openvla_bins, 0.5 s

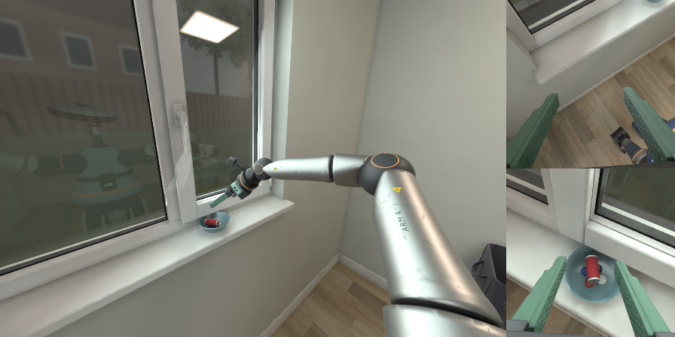R -125 118 624, -70 51 51, 44 -26 86, 60. L -395 60 19, -7 62 78, 98 -10 16, 80. Camera 421, 0 -96 -27

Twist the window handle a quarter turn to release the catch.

128 55 76 143 154 150 210 128 128 128 128 128 128 255
